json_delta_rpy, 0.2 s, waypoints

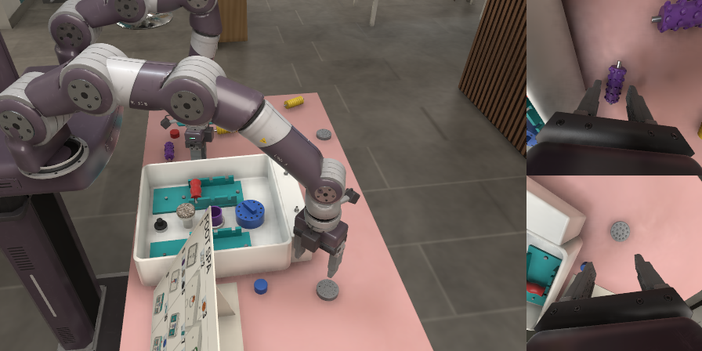R 566 -347 914, 0 0 -100, 71 -71 0, 70. L 321 132 820, -3 -12 -99, 25 96 -12, 46. Base. Camera 383 -887 1637, 10 75 -66, 99 -13 0

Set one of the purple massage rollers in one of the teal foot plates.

{"right": {"position": {"x": 0.1, "y": 0.2, "z": 0.0}, "rotation": {"roll": 0.0, "pitch": -0.1, "yaw": 0.0}}, "left": {"position": {"x": 0.0, "y": -0.5, "z": -5.6}}, "base": {"forward": -0.2, "left": 0.0, "turn_left": 0.0}}
